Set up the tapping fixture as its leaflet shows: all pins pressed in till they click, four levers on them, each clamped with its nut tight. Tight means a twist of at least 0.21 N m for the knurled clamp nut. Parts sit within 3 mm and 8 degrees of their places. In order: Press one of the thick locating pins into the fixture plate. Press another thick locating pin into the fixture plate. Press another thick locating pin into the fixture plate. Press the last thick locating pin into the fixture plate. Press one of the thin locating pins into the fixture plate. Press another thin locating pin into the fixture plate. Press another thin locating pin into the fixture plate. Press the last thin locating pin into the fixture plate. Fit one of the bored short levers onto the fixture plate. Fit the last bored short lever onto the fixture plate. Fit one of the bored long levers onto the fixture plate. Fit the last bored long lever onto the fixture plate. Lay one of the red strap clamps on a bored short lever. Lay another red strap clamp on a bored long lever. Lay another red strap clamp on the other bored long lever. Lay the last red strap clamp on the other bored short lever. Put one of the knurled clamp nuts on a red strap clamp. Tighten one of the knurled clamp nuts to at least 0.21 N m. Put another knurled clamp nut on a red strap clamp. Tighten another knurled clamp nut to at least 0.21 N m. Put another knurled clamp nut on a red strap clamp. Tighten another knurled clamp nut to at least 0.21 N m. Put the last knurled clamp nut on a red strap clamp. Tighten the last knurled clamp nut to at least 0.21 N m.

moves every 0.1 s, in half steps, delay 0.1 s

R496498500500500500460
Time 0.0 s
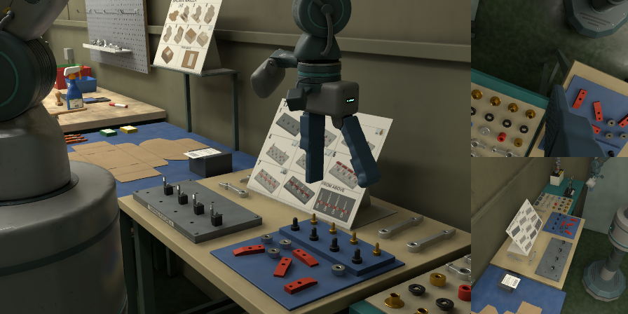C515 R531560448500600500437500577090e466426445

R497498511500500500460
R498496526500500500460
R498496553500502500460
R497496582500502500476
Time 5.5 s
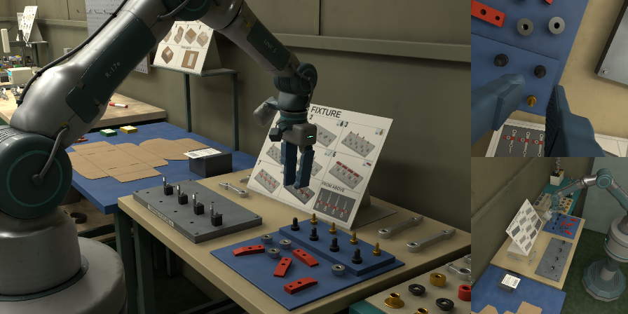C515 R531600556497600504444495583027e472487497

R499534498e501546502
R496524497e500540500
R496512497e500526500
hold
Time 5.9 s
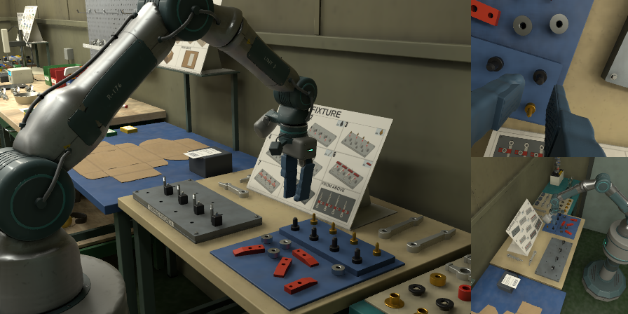C515 R531608556497600504444495583027e472496496

hold
hold
R499500498
hold
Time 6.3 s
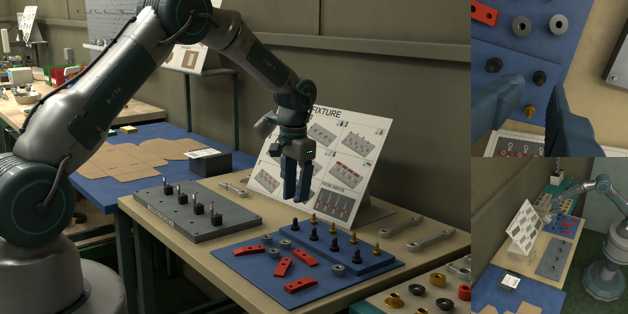C515 R531608556497600504444495583027e472496496

R500502500
R499512503
R499520503
R498526501
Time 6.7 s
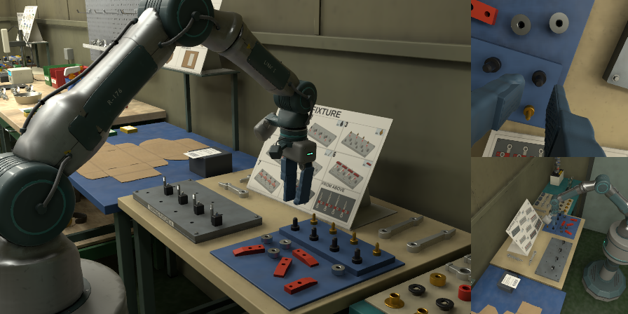C515 R531610557497600504444495583027e472497497

R499526498
R499528498
R499522498
hold
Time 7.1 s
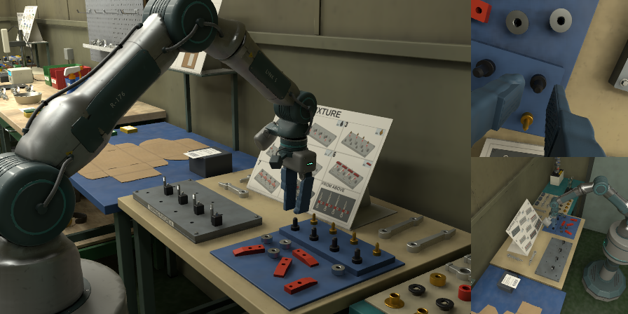C515 R531616557497600504444495583027e474500498

hold
hold
R504512498
R507528496
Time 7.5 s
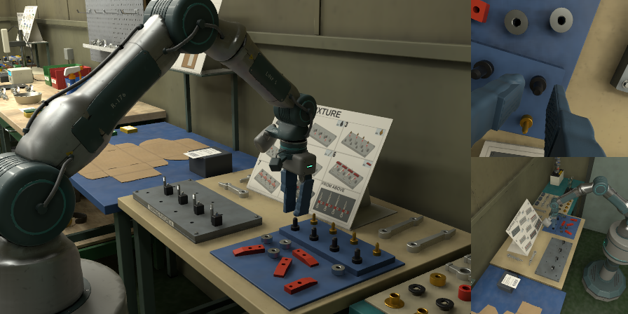C515 R531617557497600504444495583027e474501499

R506536495
R504530494
R500520496
R498512496
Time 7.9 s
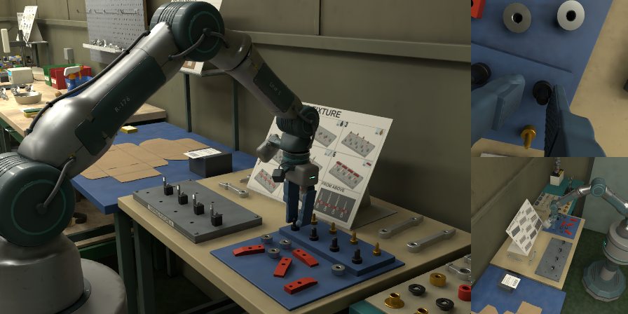C515 R533624556497600504444495583027e477504500

R499504498
R499500498
R499500498500502500473
hold
R499500498500500500500
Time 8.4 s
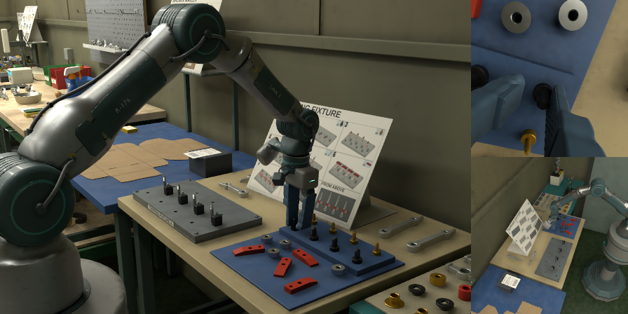C515 R533625556497600504445495583025e477505500

hold
hold
hold
hold
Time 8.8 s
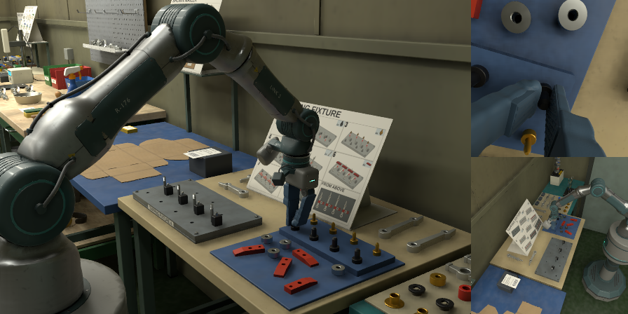C515 R533625556497600504445495583011e477505500

hold
R499484498
R497468499
R491444500
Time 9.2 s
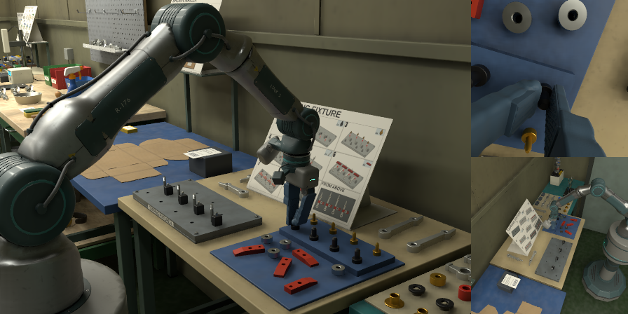C515 R533624556497600504445495583011e477505500

R479434502
R452442507
R423462512
R404476518
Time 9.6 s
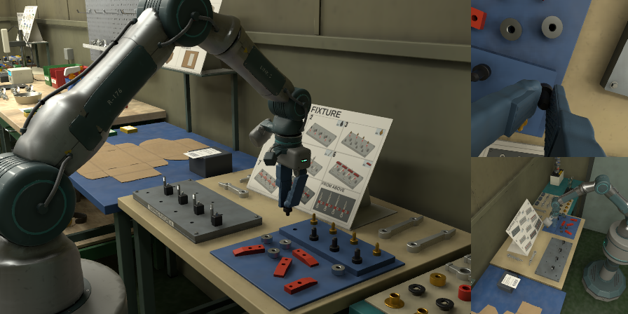C515 R526613557497600504445495583011e471497498

R396478520501500502500
R393480519
R392482517
R393484519
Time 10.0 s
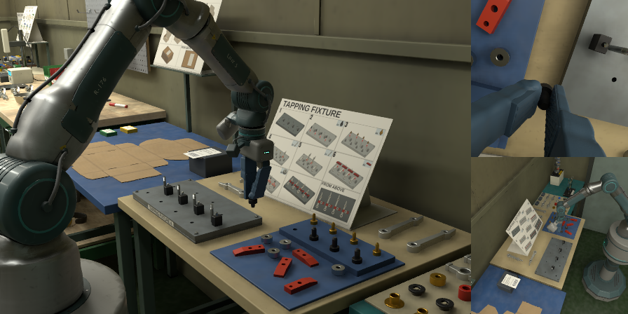C515 R501608562498600505445495583011e457487498

R393488519501500502500
R393490519
R395496518
R407502516
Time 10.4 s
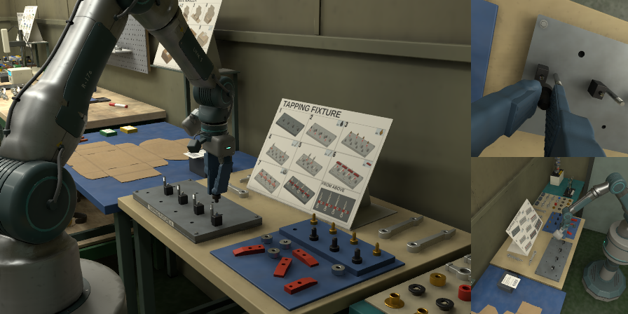C515 R482607566497600505445494583011e448483498

R423512512
R454520506
R478526500
R495518498
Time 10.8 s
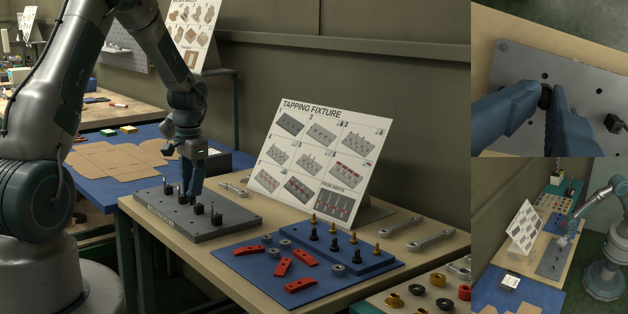C515 R468610569497600505445494583011e441482500

R499504498503500501500
hold
hold
R501510497
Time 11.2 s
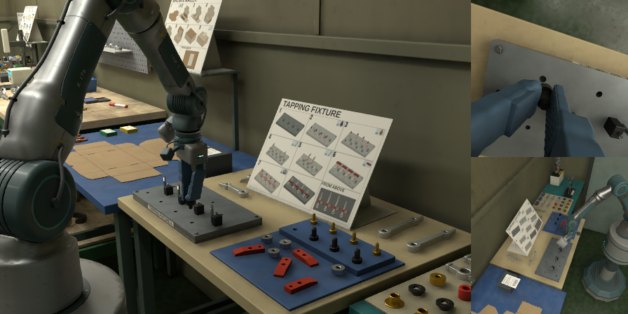C515 R468612569496600506445493583011e441483501

R502522499
R502538499
R502544499
R501540497
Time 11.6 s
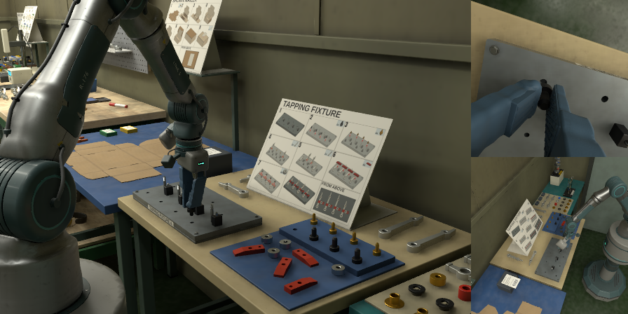C515 R468618569496600506445493583011e442485504

R499526498
R498518496
R500518496
R501520497
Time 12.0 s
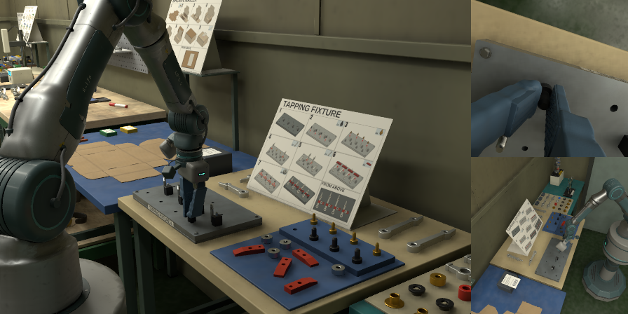C515 R468624570497600506445493583010e444488507

R501524497
hold
hold
R500506496
R500494496
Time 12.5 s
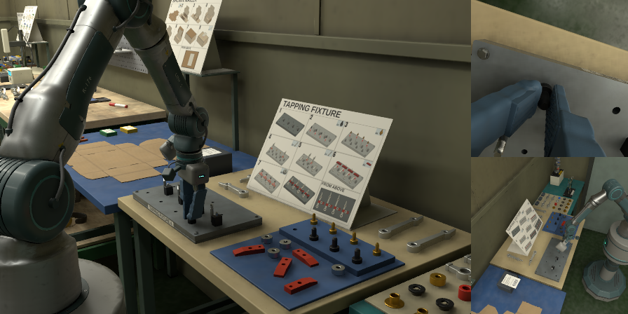C515 R468625570497600506445493583010e444489508

R500492496
hold
hold
R501496497
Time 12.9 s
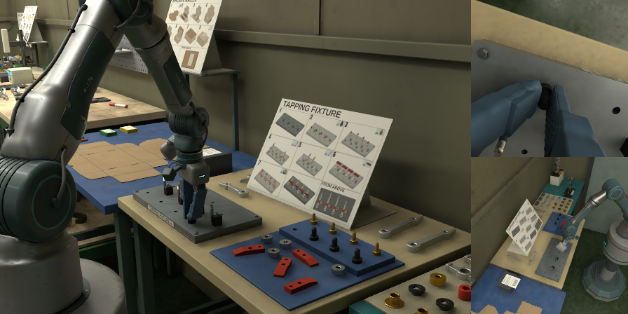C515 R468625570496600506445493583011e444489508

R501500497500500500516
hold
hold
hold
hold
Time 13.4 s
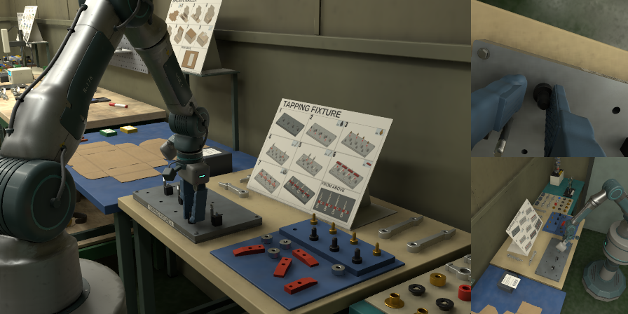C515 R468625570496600506445493583027e444489508

hold
R499486498
R499468498
R504444495
R515432490
